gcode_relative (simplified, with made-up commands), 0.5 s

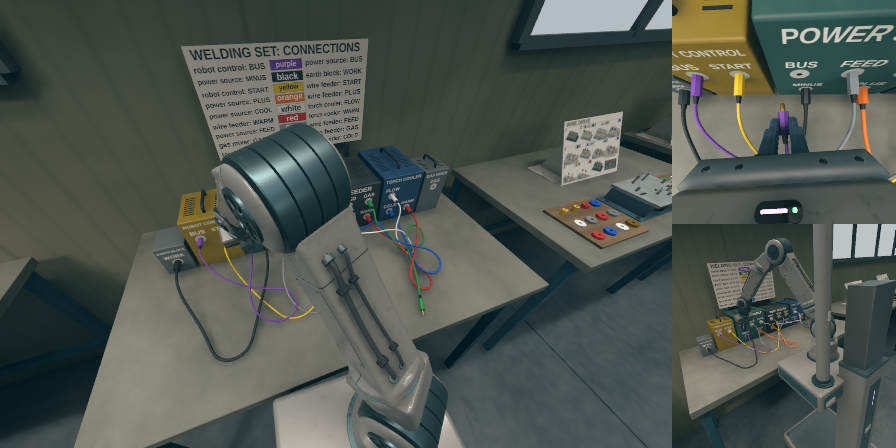R 566 236 140, 47 7 -88, 14 -99 -1, 14. Base. Camera 3 126 681, 71 -21 -67, -29 -96 0

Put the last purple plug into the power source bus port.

G91 G1 X22.1 Y-16.6 Z-4.5 A0.0 B-0.2 C-3.7 S0.3
